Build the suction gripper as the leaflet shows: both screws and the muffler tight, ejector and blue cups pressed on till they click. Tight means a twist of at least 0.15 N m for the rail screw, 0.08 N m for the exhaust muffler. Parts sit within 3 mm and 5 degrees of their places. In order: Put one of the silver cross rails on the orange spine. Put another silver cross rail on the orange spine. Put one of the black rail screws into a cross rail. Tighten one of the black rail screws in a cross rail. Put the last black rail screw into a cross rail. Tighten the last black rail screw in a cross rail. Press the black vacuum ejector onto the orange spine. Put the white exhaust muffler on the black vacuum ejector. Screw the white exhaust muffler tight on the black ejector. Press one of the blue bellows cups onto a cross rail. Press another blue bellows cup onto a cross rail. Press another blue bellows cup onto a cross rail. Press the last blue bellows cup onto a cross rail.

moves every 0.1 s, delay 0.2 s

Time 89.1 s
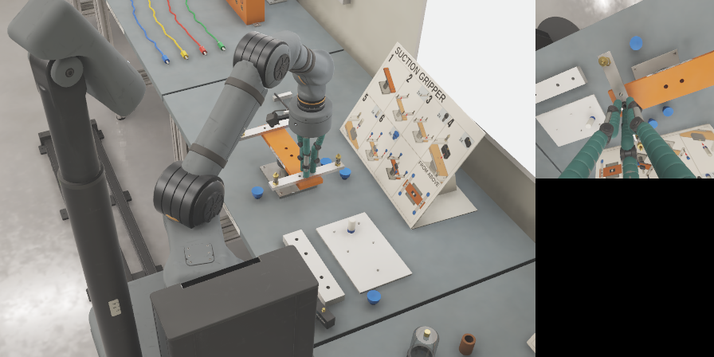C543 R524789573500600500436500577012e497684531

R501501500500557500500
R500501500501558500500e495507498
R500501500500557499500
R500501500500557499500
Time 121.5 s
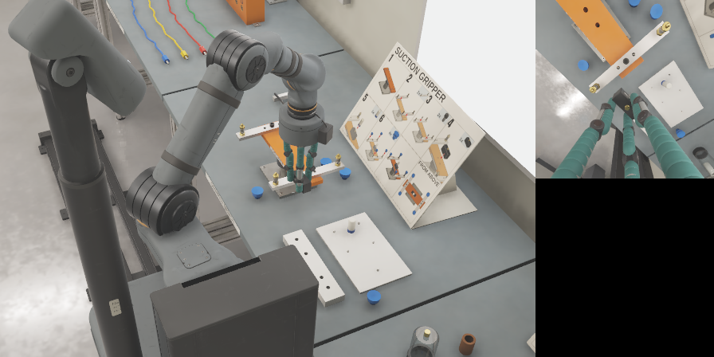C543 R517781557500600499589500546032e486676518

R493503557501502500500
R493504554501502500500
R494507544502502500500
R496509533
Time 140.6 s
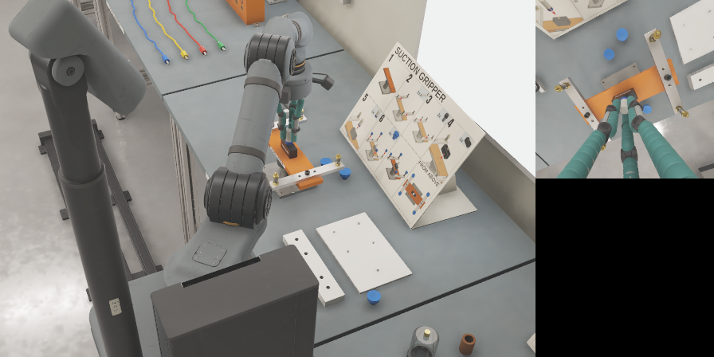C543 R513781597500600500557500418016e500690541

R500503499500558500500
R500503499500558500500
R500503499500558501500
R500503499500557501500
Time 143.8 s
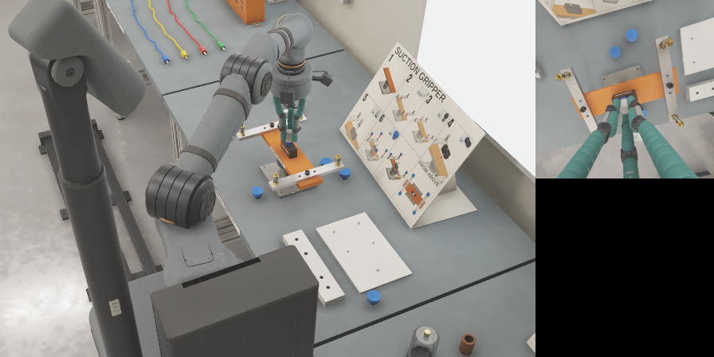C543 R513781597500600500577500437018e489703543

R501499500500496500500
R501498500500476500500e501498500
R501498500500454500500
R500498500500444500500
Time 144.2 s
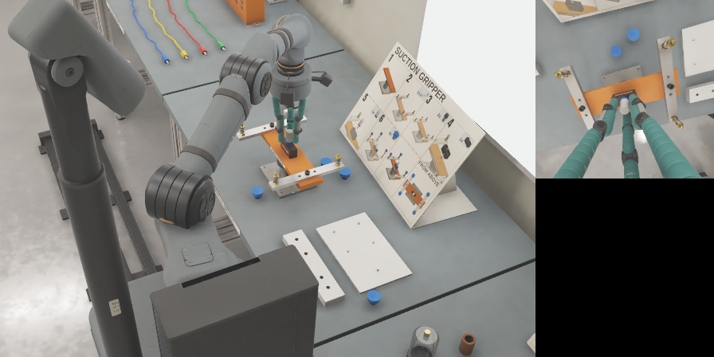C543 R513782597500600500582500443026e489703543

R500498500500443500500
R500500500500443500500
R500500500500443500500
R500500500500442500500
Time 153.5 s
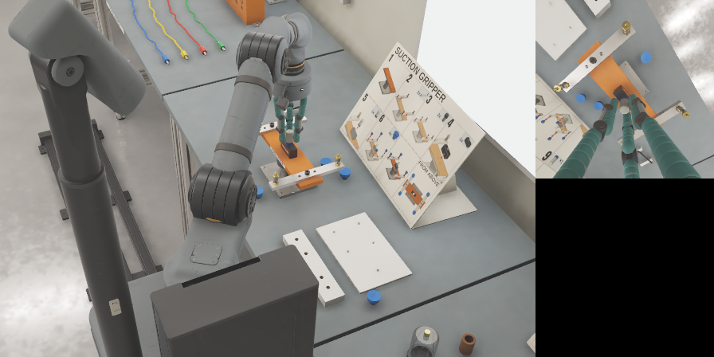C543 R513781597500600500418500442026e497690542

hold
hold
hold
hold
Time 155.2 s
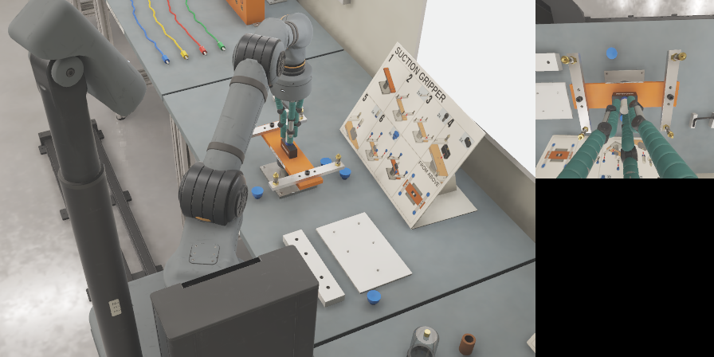C543 R513781597500600500414500551016e495691543

R500502500500555500500
R500502500500556500500
R500502500500555500500
R500502500500556500500e493510499
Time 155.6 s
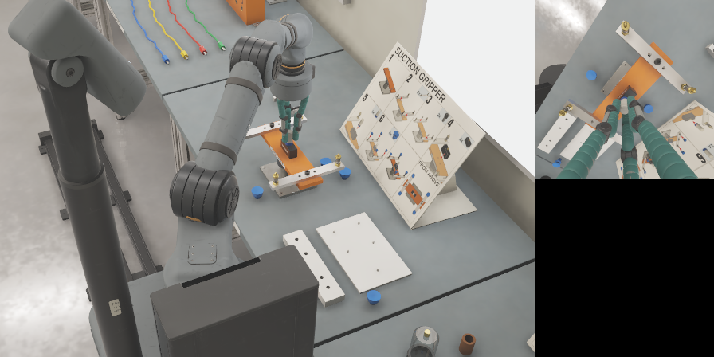C543 R513781597500600500481500598016e493693543

R499502500500555500500
R499502500500555500500
R500502500500556500500
R499503500500556500500
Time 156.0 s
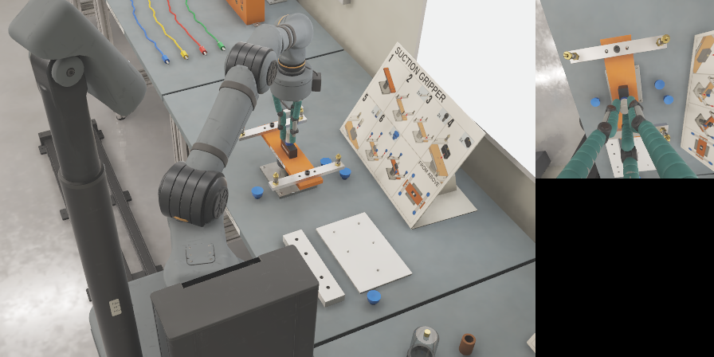C543 R513781597500600500560500580016e491697543

R500502500500556500500
R499502500500557500500
R499502500500557500500
R500502500500553500500
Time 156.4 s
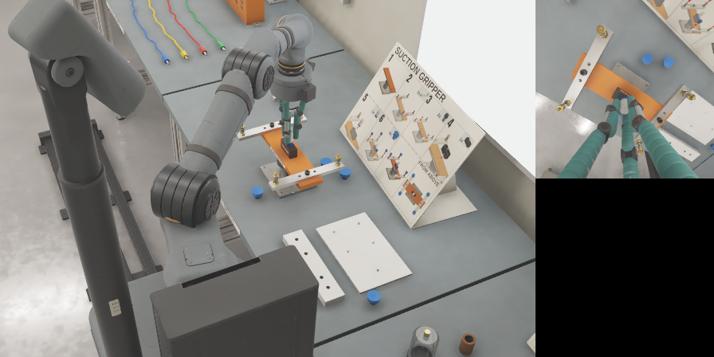C543 R513782597500600500600500509017e490700543

R500502500500534500500
hold
hold
hold
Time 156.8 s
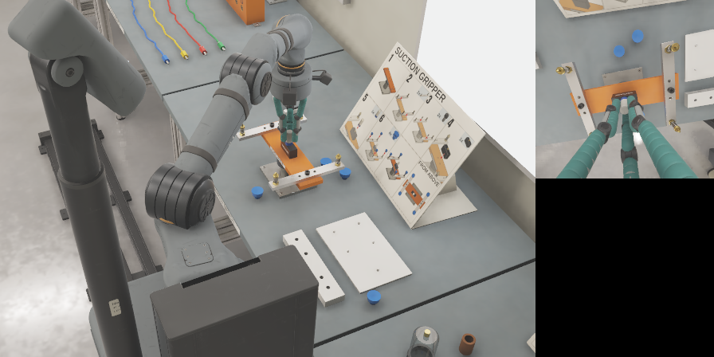C543 R513782597500600500582500443016e489703543

R499500500
R499497500
hold
R499497500500501500500
hold
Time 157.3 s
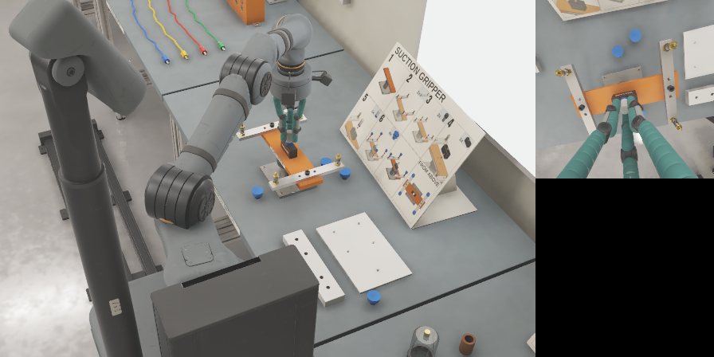C543 R513782597500600500581500441016e488703543

hold
R499498500
R499500500500501500512
hold
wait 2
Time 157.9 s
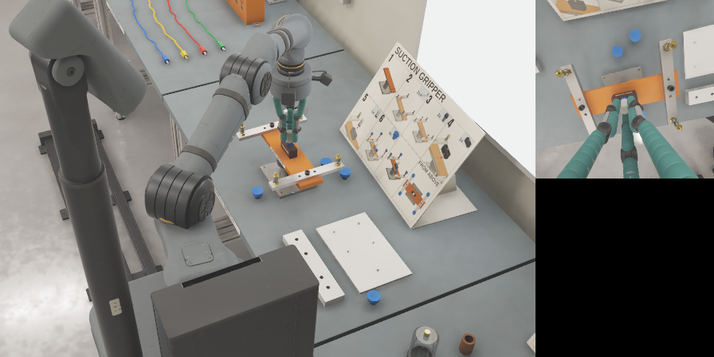C543 R513782597500600500581500441017e488703543

hold
hold
R501500500
R501499500
R500493500
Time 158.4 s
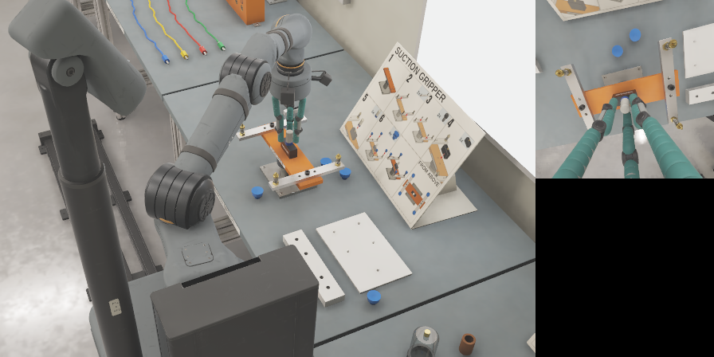C543 R512782597500600500580500441028e488703543

R500485500
R499478498500499500500
R495476495500497500513
R485485487500494500500
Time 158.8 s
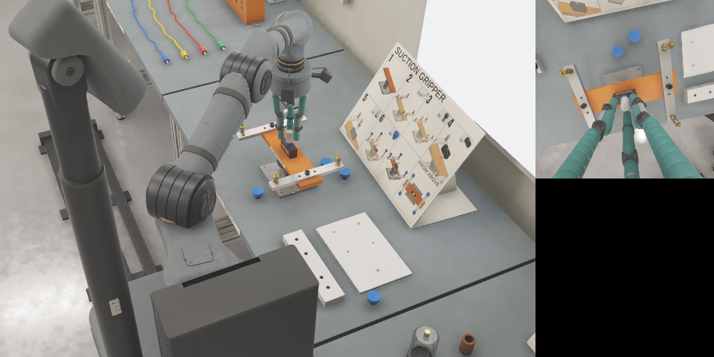C543 R513778597500600500580500440028e489701543

R474497477500492500500
R466511470499490500500
R464523467499488500500
R472538473499487500500
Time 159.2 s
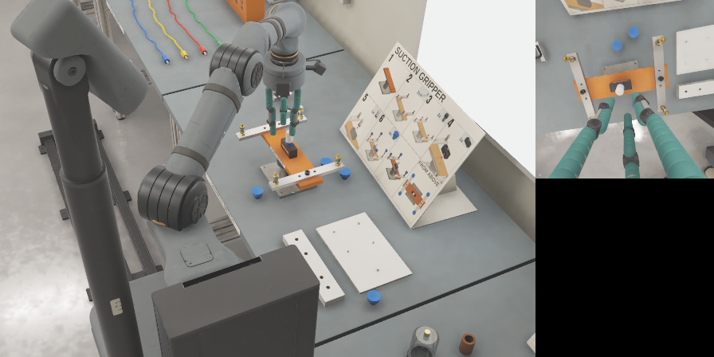C543 R507772591500600501585500447041e482693537

R480549481499488500500
R489552489499489500500
R495548495500490500500
R498535498500493500500
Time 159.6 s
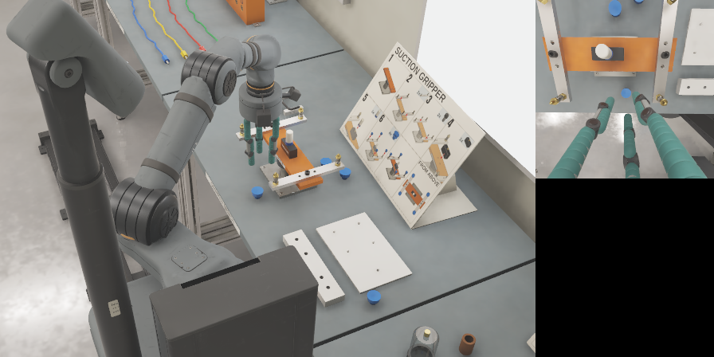C543 R494788579500600500593500464041e471694529

R499522499
R501510500
hold
hold
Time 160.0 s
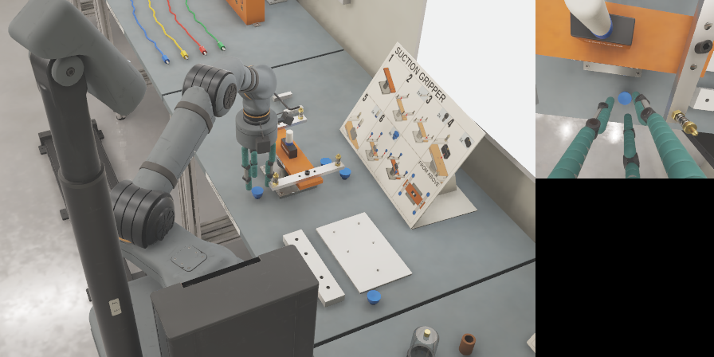C543 R492804578500600500597500474041e471702531

hold
R499504501
R499509501
R500513501e500511501
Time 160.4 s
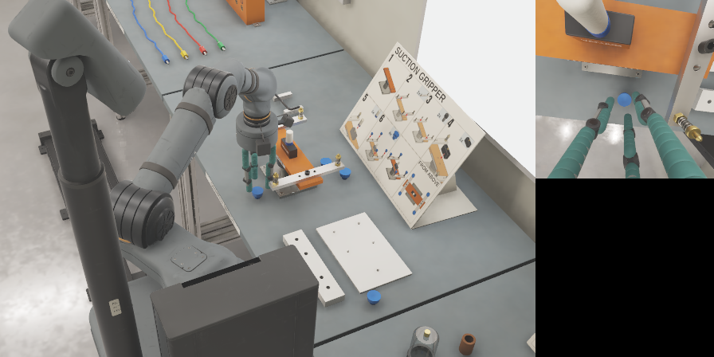C543 R493805578500600500597500474041e471702531

R500514500e499513499
R500513499e500510500
R500510500
R500507500
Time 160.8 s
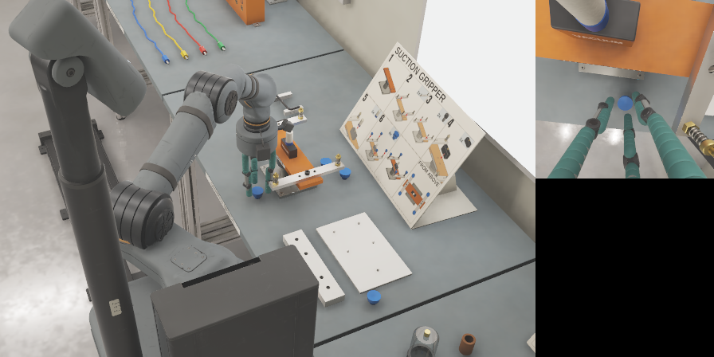C543 R493810578500600500597500474041e471707532

hold
hold
hold
R500500500500500500486
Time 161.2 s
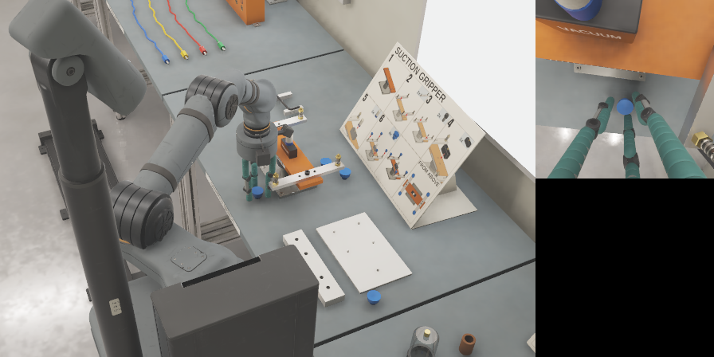C543 R493813578500600500597500474041e472709532

hold
hold
hold
hold
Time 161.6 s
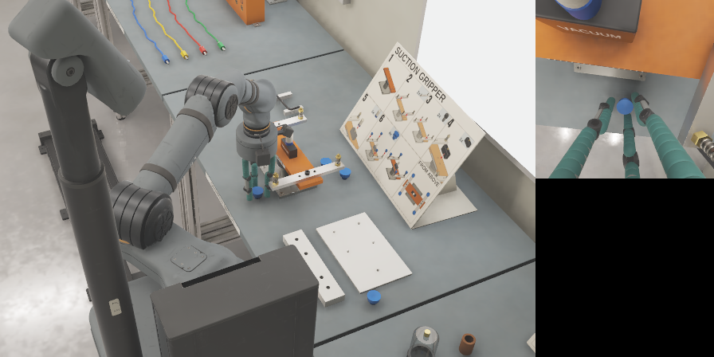C543 R493813578500600500597500474035e472709532

hold
hold
hold
R500492500
R500483500
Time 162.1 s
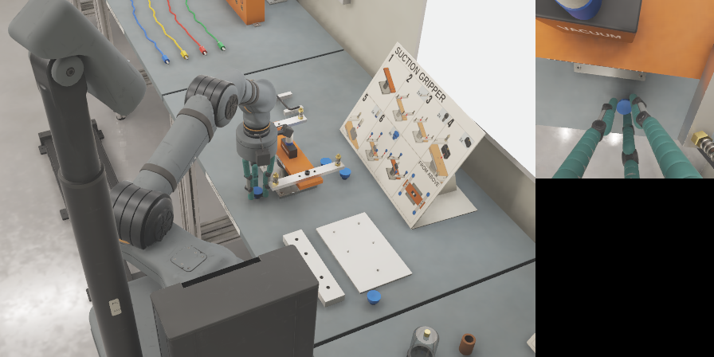C543 R493813578500600500597500474029e472709532

R501469499
R502458497
R505451494
R508451489
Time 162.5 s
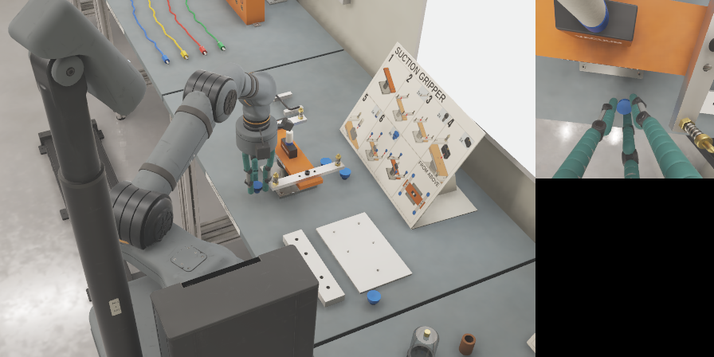C543 R493805578500600500596500474028e471703531

R514453483
R519457478
R520470476
R517484478
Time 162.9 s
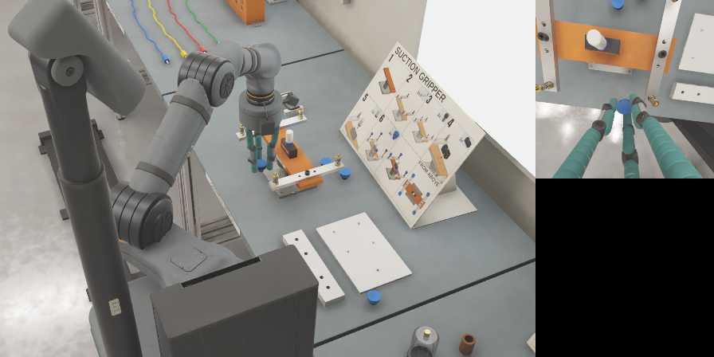C543 R496784573500600501597500474028e471689524

R511499485
R505508493
R502507498
hold
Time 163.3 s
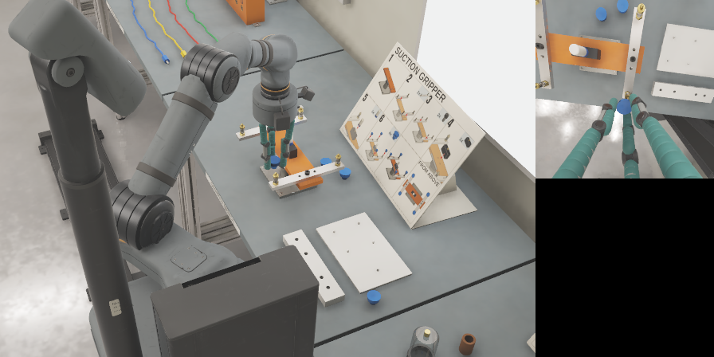C543 R503776565500600501596500474028e474682518

hold
hold
R500501500
R501502500
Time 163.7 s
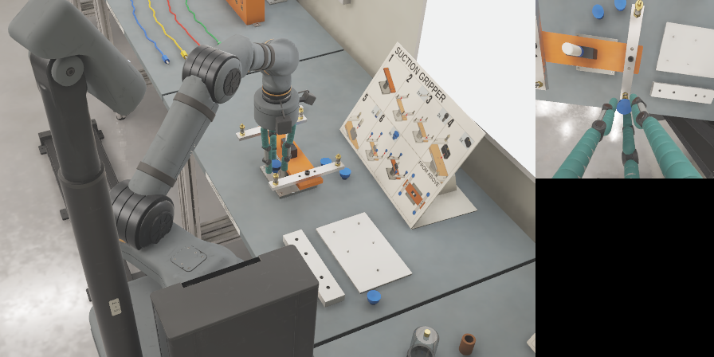C543 R504777564500600500597500474028e474683518

R501503499
R501503499
R500503500
R500503501
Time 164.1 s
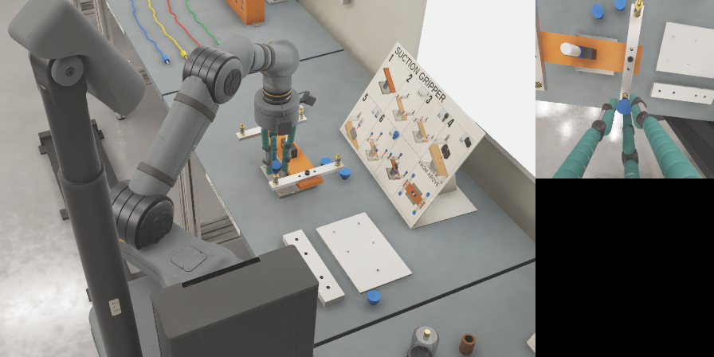C543 R504778564500600500596500474028e474683518

hold
hold
hold
R500500500500500500490
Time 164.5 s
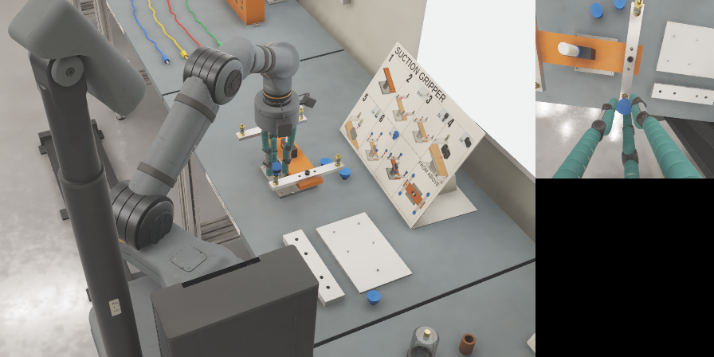C543 R504779564500600500596500474029e475684518

R500500500500500500490
R500500500500500500490
hold
hold
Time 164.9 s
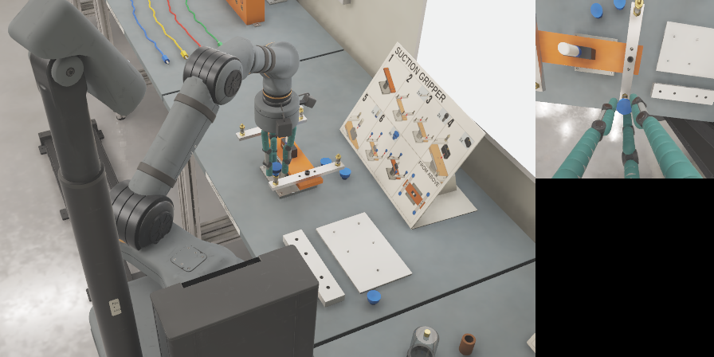C543 R504779564500600500597500474029e475684518

hold
R500502500
R500505500
R500507500
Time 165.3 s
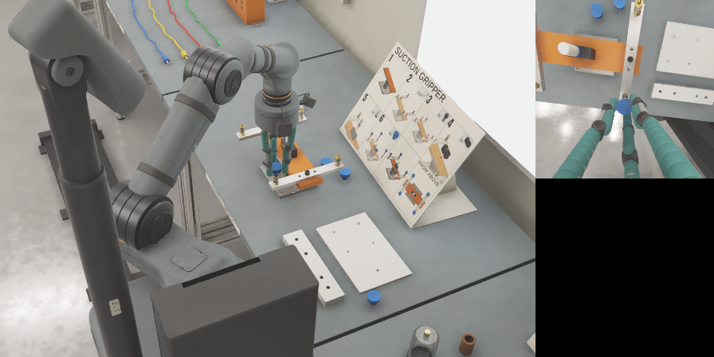C543 R504779564500600500597500474029e475684518

R500509500
R500512500
R500514500
R499515500
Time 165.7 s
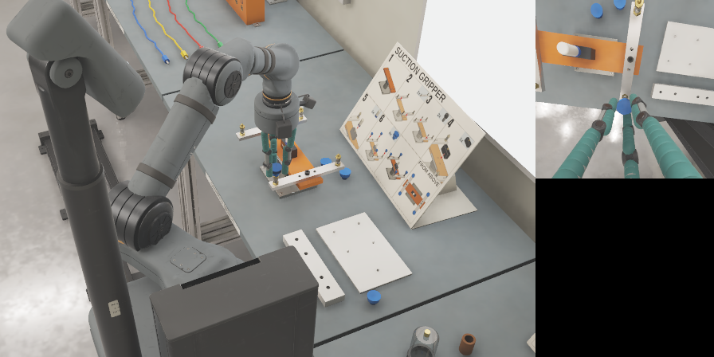C543 R504780564500600500597500474029e475684518

hold
hold
hold
R500511500
R500506500
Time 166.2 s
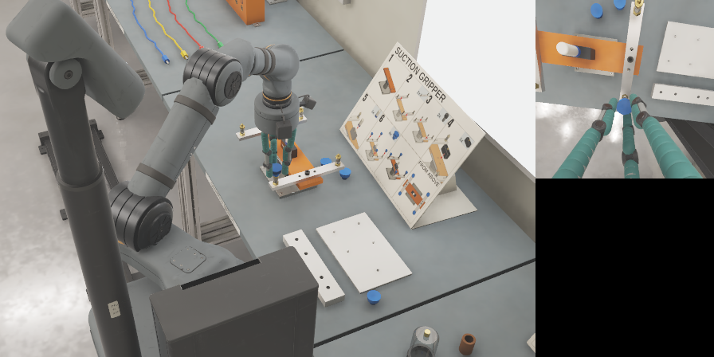C543 R504780564500600501596500474029e475685518

R500502500
R499498500
R499497500
hold
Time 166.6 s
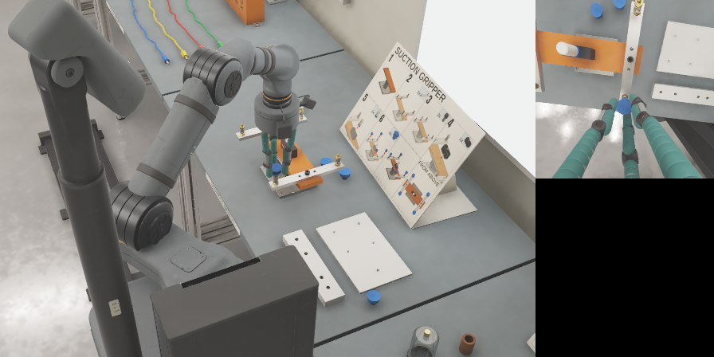C543 R504780564500600501596500474029e475684518

hold
R500498500
R500500500499500500511
hold
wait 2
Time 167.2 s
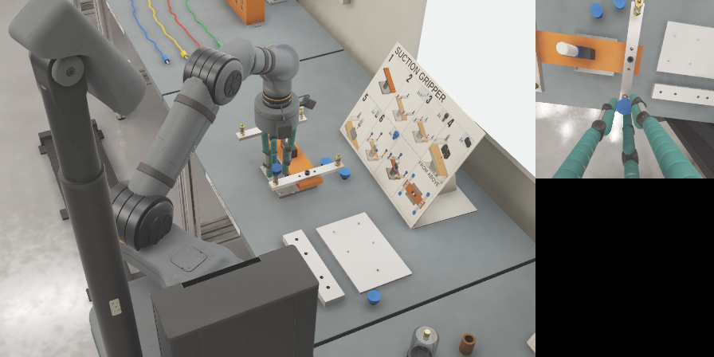C543 R504780564500600501596500474029e474684518

R500501499500500500500
hold
hold
R500500500
